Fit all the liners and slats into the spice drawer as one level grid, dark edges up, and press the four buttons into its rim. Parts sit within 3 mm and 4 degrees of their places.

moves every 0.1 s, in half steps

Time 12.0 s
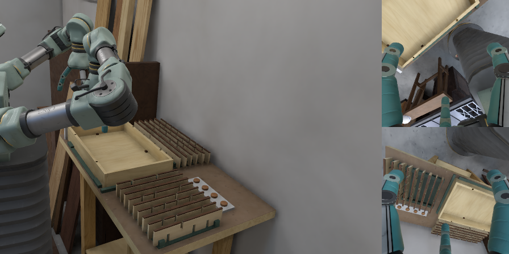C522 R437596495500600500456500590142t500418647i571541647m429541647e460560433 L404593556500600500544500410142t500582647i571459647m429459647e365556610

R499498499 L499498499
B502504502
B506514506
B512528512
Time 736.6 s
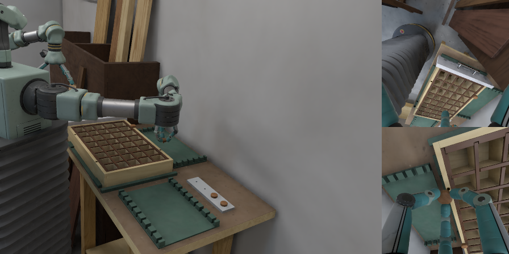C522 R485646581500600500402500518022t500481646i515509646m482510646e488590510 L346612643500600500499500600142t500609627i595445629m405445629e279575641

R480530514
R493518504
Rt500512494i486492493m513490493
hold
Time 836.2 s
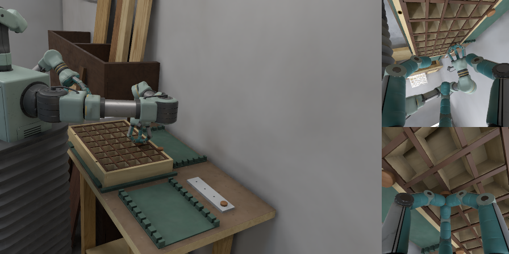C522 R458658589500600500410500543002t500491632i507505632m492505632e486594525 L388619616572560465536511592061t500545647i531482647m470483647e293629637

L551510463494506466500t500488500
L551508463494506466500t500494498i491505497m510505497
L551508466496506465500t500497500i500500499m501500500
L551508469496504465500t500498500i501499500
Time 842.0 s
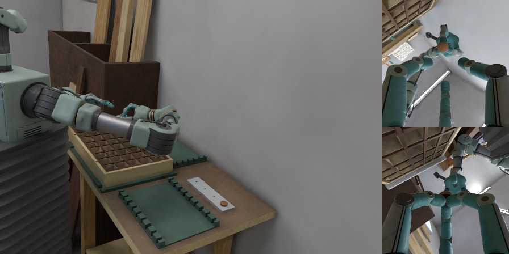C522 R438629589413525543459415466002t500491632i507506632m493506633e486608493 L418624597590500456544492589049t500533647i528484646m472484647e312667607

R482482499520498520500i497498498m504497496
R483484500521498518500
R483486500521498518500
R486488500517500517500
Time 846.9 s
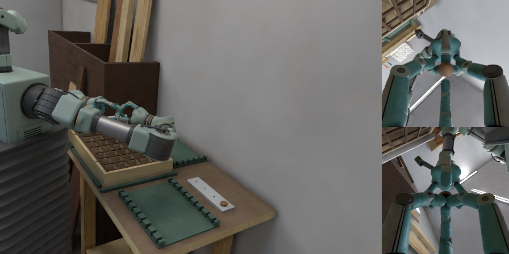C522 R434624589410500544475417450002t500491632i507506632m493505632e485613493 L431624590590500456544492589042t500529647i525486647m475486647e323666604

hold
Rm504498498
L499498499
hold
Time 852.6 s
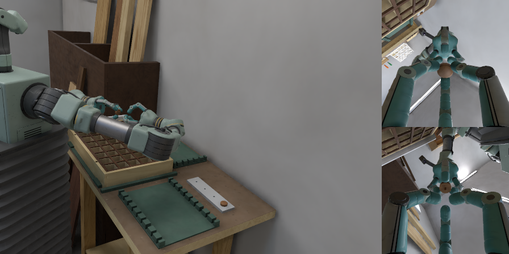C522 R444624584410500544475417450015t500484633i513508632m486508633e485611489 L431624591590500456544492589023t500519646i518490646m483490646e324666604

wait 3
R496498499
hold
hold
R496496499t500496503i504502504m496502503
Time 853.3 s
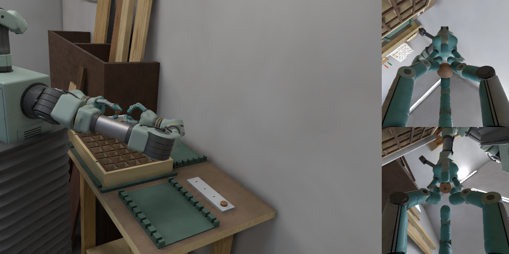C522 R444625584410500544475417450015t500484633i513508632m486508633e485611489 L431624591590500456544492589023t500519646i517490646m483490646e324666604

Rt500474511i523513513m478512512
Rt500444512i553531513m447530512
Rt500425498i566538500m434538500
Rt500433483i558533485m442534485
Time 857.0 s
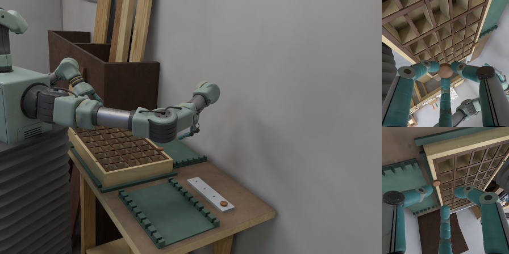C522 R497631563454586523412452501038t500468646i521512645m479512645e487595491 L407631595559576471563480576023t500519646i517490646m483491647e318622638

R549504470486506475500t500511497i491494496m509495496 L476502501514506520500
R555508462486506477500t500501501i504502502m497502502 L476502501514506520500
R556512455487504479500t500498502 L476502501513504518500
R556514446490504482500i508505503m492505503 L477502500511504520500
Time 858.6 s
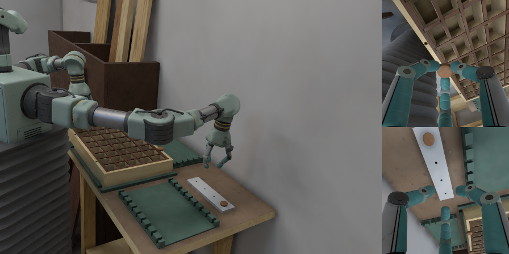C522 R537643526491599505402490516042t500471647i525514647m475514646e485593482 L391635598514599493579493561023t500519646i518490646m484490646e327594641

R549516439491502486500 L477508503510506521500
R547524439493502487500 L475512503510506521500
R538534442494502489500 L472518503511506520500e518486493
R531548449497502492500e499506499 L470530504510506518500
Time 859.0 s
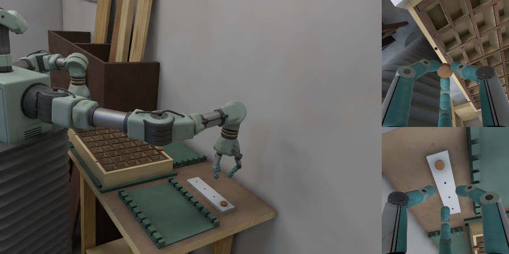C522 R546647516497600501402497518042t500471647i525514647m475514646e485594481 L387638599502600499581499558023t500519646i518490646m484490646e329589640

R524558462 L470544504509504517500
R517562475 L472552503506504511500
R510564484 L476556501
R503558492 L480548503
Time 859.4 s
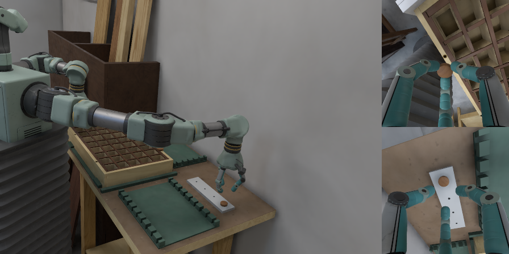C522 R549657510499600500402499518042t500471647i525514647m475514646e485596482 L383645600494600503582503557023t500519646i518490646m484490646e329592640

R500544497 L484536501
R499528499 L490522501
Lt500493498i489505496m509505496
hold
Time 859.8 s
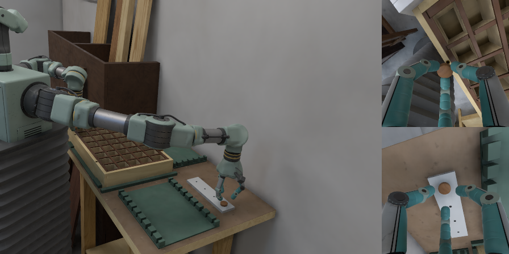C522 R550665510500600500402500518042t500471647i525514647m475514646e485598483 L381651601494600503583504556023t500519646i518490646m483490646e328596640

hold
hold
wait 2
Lt500491496i488507494m511506495
L499498499t500488494i484509491m515509492
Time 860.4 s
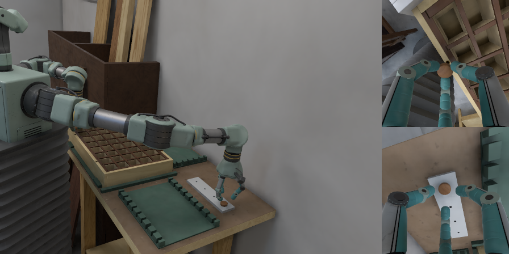C522 R550665510500600500402500518042t500471647i525514647m475514646e485598483 L381651601494600503583503556023t500519647i517490646m483490646e328596640

L499500499i483509491m516509492
L500502500
L500502500m517509491
L500504500
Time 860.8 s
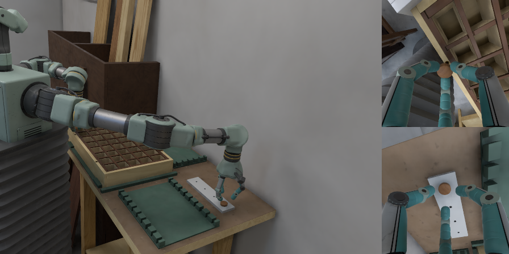C522 R550665510500600500402500519042t500471647i525514647m475514646e485598483 L382652601494600503582503556022t500518646i517490646m483491646e328596640

L501506499
L501508499
L500506500
L500506500
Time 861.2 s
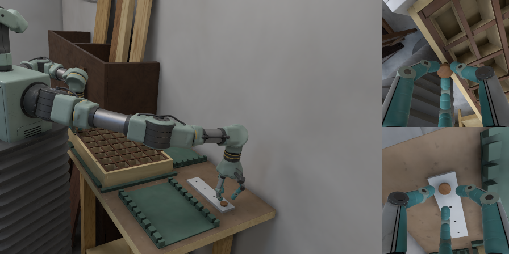C522 R550665510500600500402500519042t500471647i525514647m475514646e485598483 L382653601494600503583503556022t500518646i517490646m483490646e329597640

hold
L499504499
L499502499
hold
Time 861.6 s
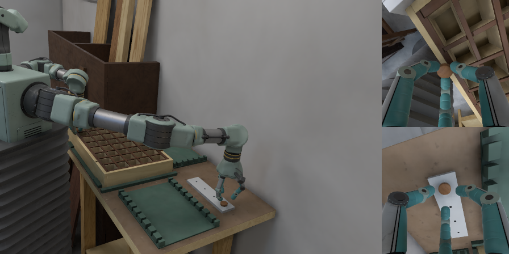C522 R550665510500600500402500519042t500471647i525514647m475514646e485598483 L383654601494600503583503556022t500518646i517490646m483490646e329597640

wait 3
L496498499
hold
L494498500
hold
L497500500
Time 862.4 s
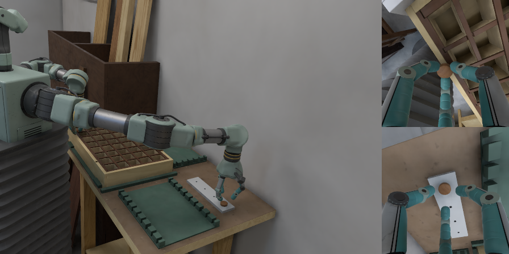C522 R550665510500600500402500519042t500471647i525514647m475514646e485598483 L382654601494600503582503556022t500518646i517490646m483490646e329598640

L497502500
L496504499
L496504499
hold
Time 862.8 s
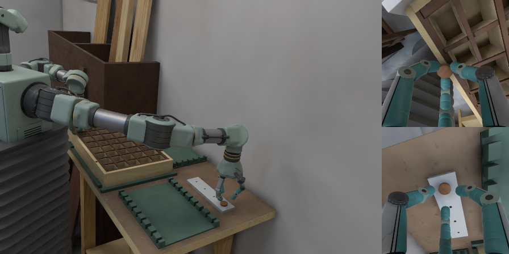C522 R550665510500600500402500519042t500471647i525514647m475514646e485598483 L382655601494600503583503556022t500518646i517490646m483490646e328598640

L497502500
L497502500
L497504500
L497502497
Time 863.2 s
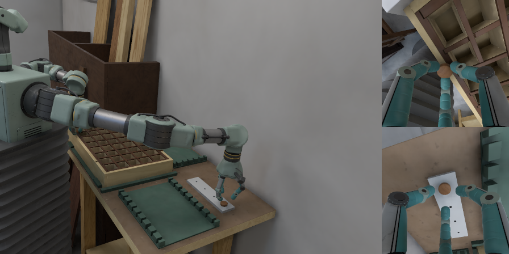C522 R550665510500600500402500519042t500471647i525514647m475514646e485598483 L382656601494600503583503556022t500518646i517490646m483490646e328599640

L497502497
L497504497e506512497
L497498500
hold
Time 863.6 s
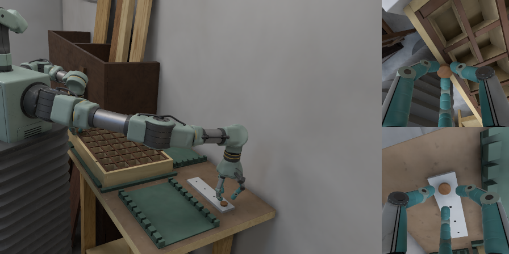C522 R550665510500600500402500519042t500471647i525514647m475514646e485598483 L382656601494600503582503556022t500518646i517490646m483490646e328599640

hold
Lt500489495i484510491m517508491
hold
hold
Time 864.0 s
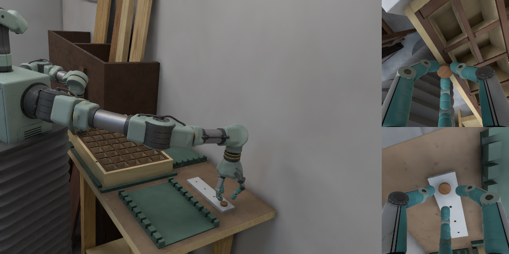C522 R550665510500600500402500519042t500471647i525514647m475514646e485598482 L382656601494600503583503556022t500518646i517490646m483490646e328600640

hold
L497500497
L497502497
hold
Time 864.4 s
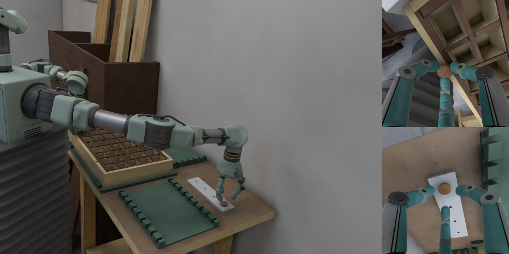C522 R550665510500600500402500519042t500471647i525514647m475514646e485598482 L382656601494600503582503556022t500518646i517490646m484490646e328600640

L497504500
hold
hold
L497502497
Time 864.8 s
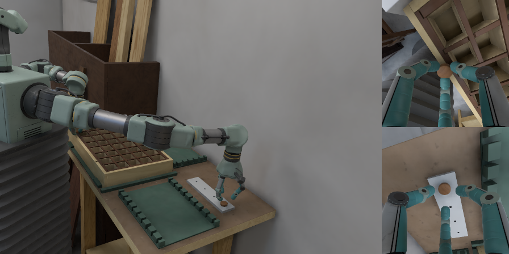C522 R550665510500600500402500519042t500471647i525514647m475514646e485598483 L382656601494600503583503556022t500518646i517490646m484490646e328600640

L497500497
L496500499
L496498499
L494496500
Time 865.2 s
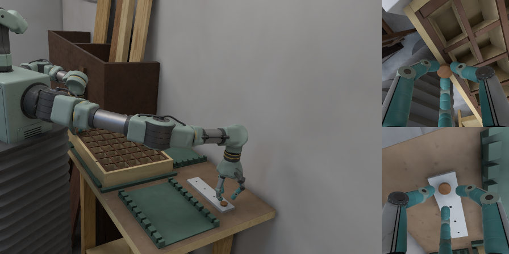C522 R550665510500600500402500518042t500471647i525514647m475514646e485598483 L382656601494600503582503556022t500518646i517491646m484490646e328600640

L497498500
L497498500i483508491
L500496500
L499498499
L499500499
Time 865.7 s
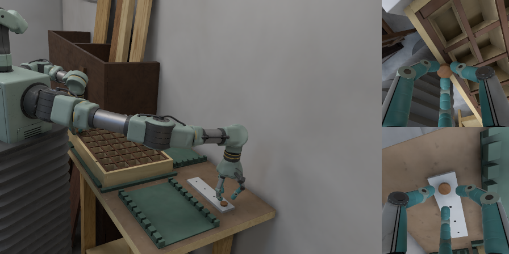C522 R550665510500600500402500519042t500471647i525514647m475514646e485598482 L382656601494600503583503556022t500518646i517490646m484490646e328599640

L497504500
L497506500
L497506500
hold
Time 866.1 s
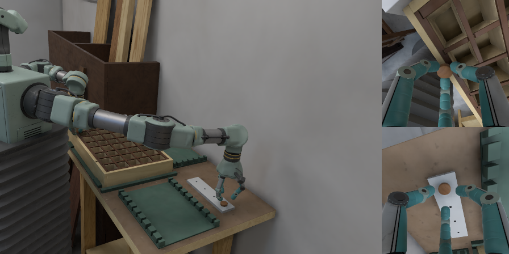C522 R550665510500600500402500519042t500471647i525514647m475514646e485598482 L382656601494600503583503556022t500518646i517490646m484490646e328600640

L497504500
L499502499
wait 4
L497504500
L497502497
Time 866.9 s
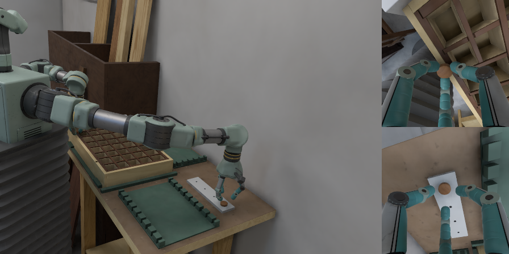C522 R550665510500600500402500518042t500471647i525514647m475514646e485598483 L382656601494600503583503556022t500518646i517490646m484490646e329600640

L497500494
hold
L496498496
L493498499
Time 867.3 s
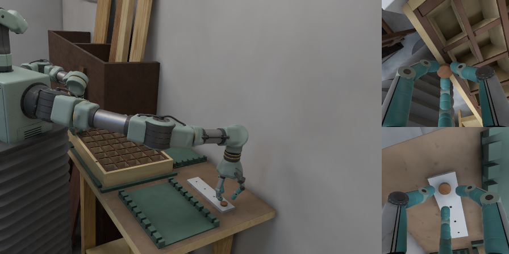C522 R550665510500600500402500519042t500471647i525514647m475514646e485598483 L382656601494600503583504556022t500518646i517490646m484490646e329600640

L496498499
L496502499
L499504499
L497506500
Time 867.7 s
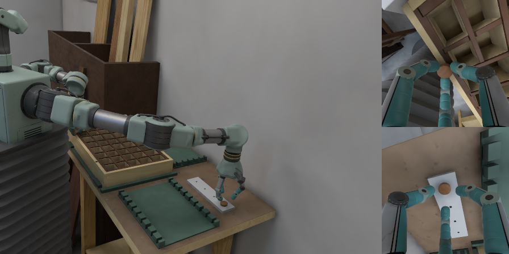C522 R550665510500600500402500519042t500471647i525514647m475514646e485598482 L382657601494600503583503556022t500518646i517490646m484490646e329600640

L496506499
L496506499
L496506499
L497508500
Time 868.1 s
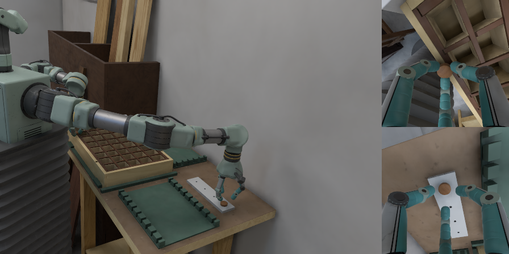C522 R550665510500600500402500519042t500471647i525514647m475514646e485598482 L382658601494600503583503556022t500518646i517490646m484490646e328601640

L497508500
L497510500499500501500
L497508500497500500500
L497506500496500499500
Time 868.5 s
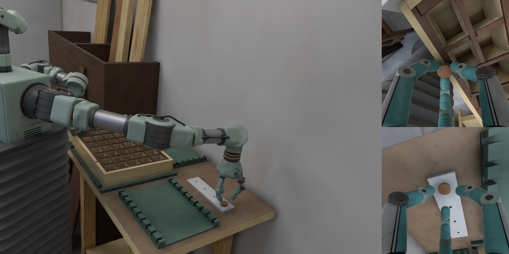C522 R550665510500600500402500519042t500471647i525514647m475514646e485598483 L382658600494600502583504556022t500518646i518491646m484490645e328601640

L496504501494500497500i482507492m515509493
L496504501493500499500
L496506499493502499500
L496504499
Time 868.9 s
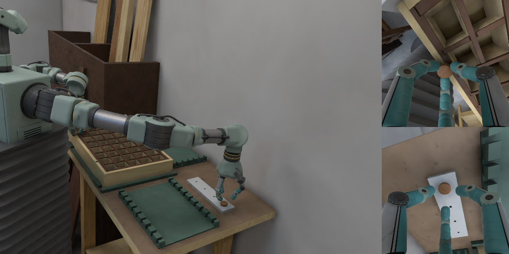C522 R550665510500600500402500518042t500471647i525514647m475514646e485598483 L382658601495600498583505556022t500518646i517490646m484490645e326602640

L499498499503500500500
hold
hold
hold
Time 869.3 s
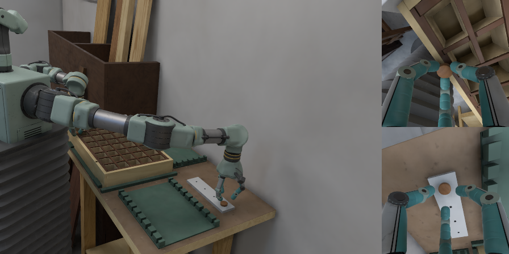C522 R550665510500600500402500519042t500471647i525514647m475514646e485598483 L382658601495600499583505556022t500518646i517490646m484490646e327602640

hold
Lt500493497i489505495m510506496
Lt500499499i498501499m502501499
Lt500501500i501499500m499499500
Lt500502500i502499500m498499500
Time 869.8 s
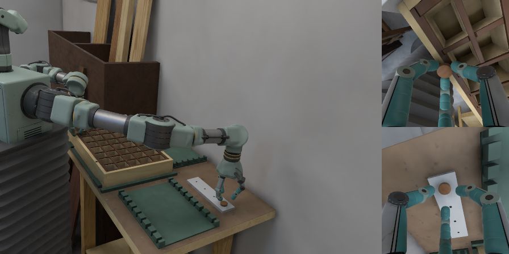C522 R550665510500600500402500519042t500471647i525514647m475514646e485598482 L382658601495600499583505556025t500520646i519490646m483490646e327602640

Lt500503500i502498500m497498500
Lt500504500i503498500m496498500
L496498499
Li503498500m496498501
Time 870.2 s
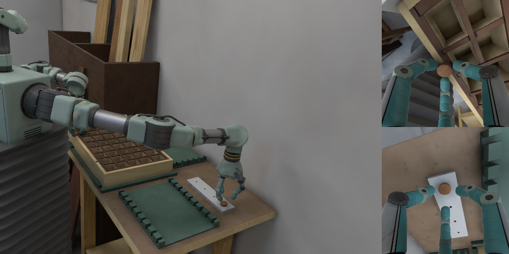C522 R550665510500600500402500519042t500471647i525514647m475514646e485598482 L383658601495600499583505556031t500523646i521488646m481488645e327602640

hold
Lt500501500i500499500m499500501
hold
Lt500502500
Lm499500500
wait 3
L496496499
L496492499
